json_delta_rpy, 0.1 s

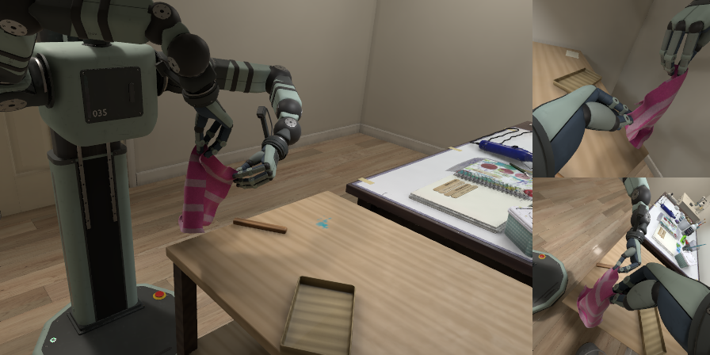R 450 51 256, -21 -22 -95, 4 97 -24, 0, tips 10 33 105, 20 39 105, 4 43 107, -10 38 103. L 439 146 168, -28 -89 -35, -96 25 13, 0, tips 12 -34 105, 18 -42 105, 3 -37 105, -11 -38 102. Camera 1144 -387 544, -69 61 -39, 64 76 5

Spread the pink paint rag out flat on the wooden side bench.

{"right": {"position": {"x": -0.9, "y": -3.9, "z": -3.4}, "rotation": {"roll": -1.0, "pitch": -0.9, "yaw": -4.0}}, "left": {"position": {"x": -0.8, "y": 1.2, "z": 1.5}, "rotation": {"roll": 1.8, "pitch": 0.2, "yaw": -0.2}}}
